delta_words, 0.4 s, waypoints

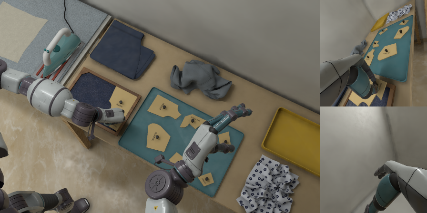R 214 921 282, 88 31 36, 9 -85 52, 119, tips 21 -14 152, 30 130 154, 6 130 154. L -200 1609 535, -2 99 12, -95 2 -31, 2, tips 21 -41 153, 24 -72 155, 9 -55 80. Camera 2489, 1 93 36, 100 -1 0

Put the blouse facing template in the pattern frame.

R left 1 up 2 tipaway 0t500500500i500500500m500500500 L left 13 down 19 away 8 tipaway 2 close 2t501492498i501508498m500500500
